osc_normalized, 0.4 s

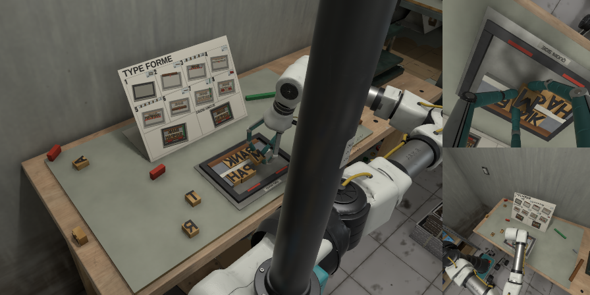R 401 -446 78, 22 -1 -98, 2 100 0, 26, tips 0 -3 199, 25 14 199, -23 13 199. Base. Camera -116 242 854, 53 -52 -67, -66 -75 5

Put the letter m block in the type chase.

[0.001, -0.002, -0.010, 0.000, 0.000, 0.000, 0.87, 0.000, 0.000, 0.000, 0.000, 0.000, 0.000, 0.000, 0.000, 0.000, 0.000, 0.000, 0.000]
